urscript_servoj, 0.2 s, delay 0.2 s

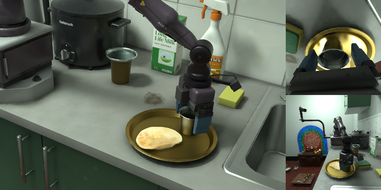R joints -2 73 11 52 -13 55 -37, 551 72 43, 0 0 -100, 77 -64 0, 90. Camera 806 -708 552, -40 78 -49, 87 49 6
servoj([-0.0427, 1.2823, 0.1970, 0.9161, -0.2310, 0.9599, -0.6401])
rq_move(12)

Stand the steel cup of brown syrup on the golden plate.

servoj([-0.0259, 1.0914, 0.2086, 1.0604, -0.2183, 1.0085, -0.6321])
